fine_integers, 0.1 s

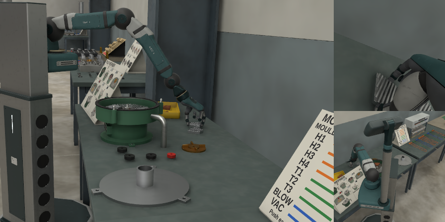R 450 -564 15, 9 4 -99, 43 -90 1, 30, tips 13 16 124, 16 77 125, 6 45 62. Base. Camera -1050 -1525 482, 78 59 -23, 61 -79 4
45030,-56443,1462,-30458,-6894,-1555,3018,1261,1564,12408,1566,7686,12521,623,4479,6240,0,0,0

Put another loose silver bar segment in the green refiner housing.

44957,-56460,1203,-30646,-3471,-4272,1525,1770,3159,12210,1690,6090,12270,623,4481,6229,-18,0,-3
